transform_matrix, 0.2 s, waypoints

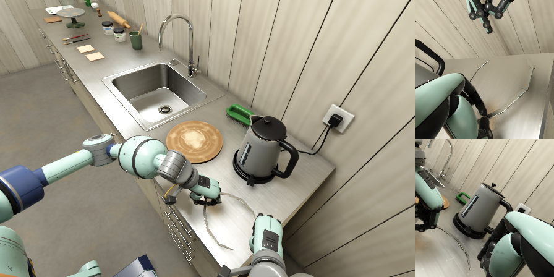R 586 -168 119, 30 23 -92, 80 46 38, 0, tips 21 44 81, 18 48 124, 6 44 74, -10 40 66. L 551 -4 44, -1 2 -100, -78 62 2, 0, tips 17 -36 107, 19 -54 109, 6 -45 63, -10 -42 56. Camera 326 -222 697, 47 49 -73, 77 -64 6
right matrix: -0.511 0.805 0.301 0.586 0.858 0.457 0.235 -0.168 0.051 0.379 -0.924 0.119; gripper: 0.000; thumb: 0.021 0.044 0.081; index: 0.018 0.048 0.124; middle: 0.006 0.044 0.074; ring: -0.010 0.040 0.066
left matrix: -0.622 -0.783 -0.012 0.551 -0.783 0.622 0.023 -0.004 -0.011 0.024 -1.000 0.044; gripper: 0.000; thumb: 0.017 -0.036 0.107; index: 0.019 -0.054 0.109; middle: 0.006 -0.045 0.063; ring: -0.010 -0.042 0.056

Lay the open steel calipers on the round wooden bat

right matrix: -0.511 0.805 0.302 0.586 0.858 0.457 0.235 -0.168 0.051 0.379 -0.924 0.120; thumb: 0.022 0.045 0.080; index: 0.017 0.048 0.124; middle: 0.006 0.044 0.075
left matrix: -0.622 -0.783 0.015 0.558 -0.783 0.622 -0.003 0.039 -0.007 -0.014 -1.000 0.045; thumb: 0.020 -0.054 0.094; index: 0.023 -0.036 0.096
